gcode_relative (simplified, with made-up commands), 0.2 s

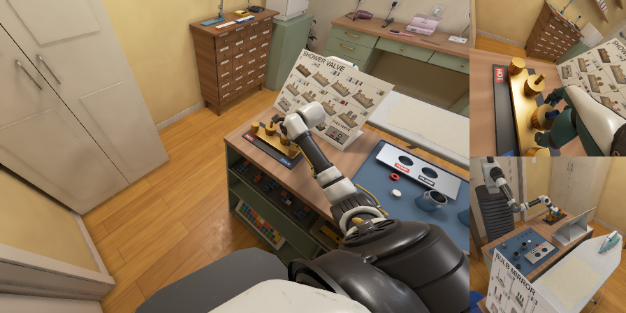R 499 -486 66, 0 -1 -100, 91 -41 0, 61, tips 15 9 124, 24 85 126, 6 85 125, -10 40 66, -22 40 59. Base. Head -25 50. Camera 65 -38 643, 57 -27 -77, -42 -91 0

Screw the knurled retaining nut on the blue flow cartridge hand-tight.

G91 G1 X-0.8 Y0.0 Z-0.1 A-0.4 B0.0 C19.2 S60.5
M100 (little) 0.6 0.0 1.4
